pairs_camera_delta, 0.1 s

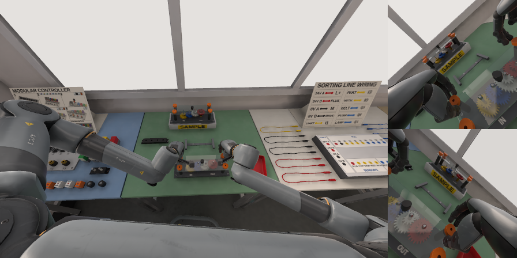R 153 134 666, 0 63 78, -14 -77 62, 32, tips 16 23 124, 26 71 125, 6 71 125, -13 40 66. L -71 140 660, -1 62 79, -8 79 -61, 22, tips 16 -26 124, 25 -65 124, 6 -64 123, -13 -40 60. Base. Camera 1505, 0 -63 -78

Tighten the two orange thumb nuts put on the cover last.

R: position x=+0 y=+0 z=+0 grip=+1 thumb thumb_x=+0 thumb_y=+0 thumb_z=+0 index index_x=+0 index_y=-1 index_z=+0 middle middle_x=+0 middle_y=+0 middle_z=+0 ring ring_x=+0 ring_y=+0 ring_z=+1 | L: position x=+0 y=-1 z=+1 rotation rx=+0.1 ry=+0.0 rz=+0.0 grip=-15 thumb thumb_x=+2 thumb_y=-9 thumb_z=-2 index index_x=+0 index_y=+2 index_z=+0 middle middle_x=+0 middle_y=+1 middle_z=-1 ring ring_x=+0 ring_y=-1 ring_z=-3 | base forward=+0 left=+0 turn_left=+0.0
